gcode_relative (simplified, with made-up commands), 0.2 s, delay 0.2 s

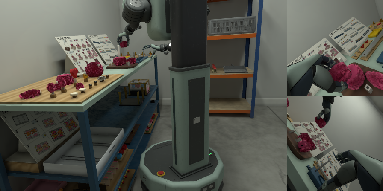R 640 -139 862, 45 64 -62, 25 58 77, 81, tips 13 -10 103, 18 89 104, 3 89 105, -11 90 102. L 546 98 960, 38 -9 -92, -77 -58 -26, 45, tips 12 -9 105, 18 -66 106, 4 -67 105, -10 -65 102. Base. Camera -986 681 1026, 87 -40 -28, -44 -90 -7

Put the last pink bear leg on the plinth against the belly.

T2 G91 G1 X1.3 Y-7.3 Z0.6 A-0.3 B0.3 C-0.7 S29.8
